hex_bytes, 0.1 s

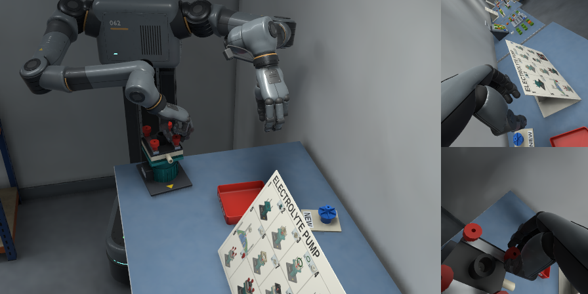R -119 888 1309, -1 100 0, 95 1 32, 19, tips 17 28 123, 25 63 124, 6 63 125, -13 42 56. L 132 699 1107, 1 100 1, -35 0 94, 33, tips 16 -22 124, 26 -72 125, 6 -72 125, -13 -41 67. Base. Camera 1066, 1 58 82, 100 -2 0

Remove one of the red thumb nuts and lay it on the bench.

7F97F37FF7FA7FA577F52800800800800800800800800800800800800800800800800800800A6A800800800800800800800800800800800800800800800
